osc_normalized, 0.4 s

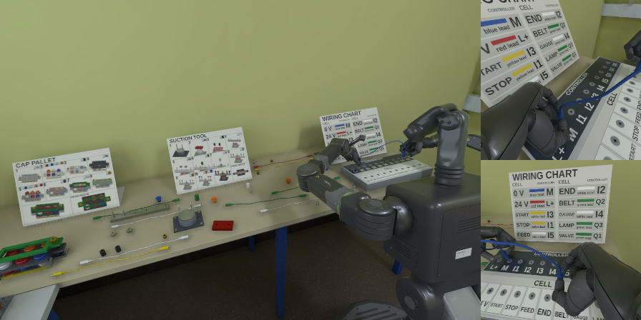R 543 -338 903, 6 64 -77, 100 -9 0, 2, tips 18 34 106, 18 56 108, 7 45 63, -10 43 56, -22 42 51. L 609 -147 851, -27 -51 -82, -86 50 -3, 2, tips 17 -34 107, 19 -56 108, 6 -45 63, -10 -43 56, -22 -42 50. Base. Camera -366 682 1496, 87 -15 -46, -21 -98 -6

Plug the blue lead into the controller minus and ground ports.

[0.000, 0.000, 0.000, 0.000, 0.000, 0.000, 1.00, 0.000, 0.000, 0.000, 0.000, 0.000, 0.000, 0.000, 0.000, 0.000, 0.000, 0.000, 0.000, 0.000, 0.000, 0.000, -0.001, 0.000, -0.029, 0.000, 0.000, 0.000, 1.00, 0.000, 0.000, 0.000, 0.000, 0.000, 0.000, 0.000, 0.000, 0.000, 0.000, 0.000, 0.000, 0.000, 0.000, 0.000, 0.000, 0.000, 0.000]
